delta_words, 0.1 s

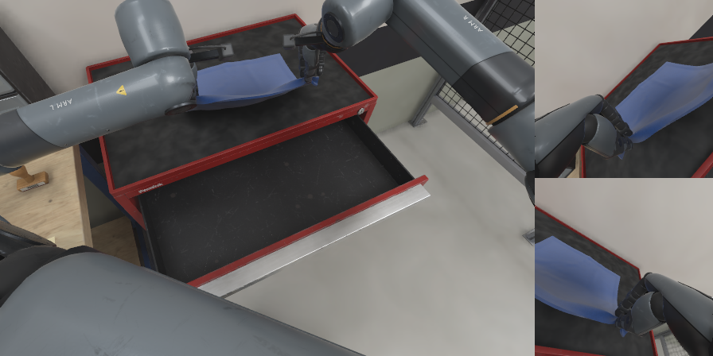R 86 389 519, -2 100 8, -14 -8 99, 0, tips 15 36 125, 24 50 125, 6 50 126, -13 47 121. L -155 390 449, -1 100 2, 25 3 -97, 0, tips 16 -36 124, 24 -52 125, 6 -52 125, -13 -48 121. Camera 1473, 0 84 54, 100 0 0

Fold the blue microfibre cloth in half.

R up 37 near 4 tipnear 1 cw 2 tipright 1t507540480i498479489m500486492r500500500 L left 2 up 36 away 2 tipnear 1t506461481i498525488m500512493r500500500
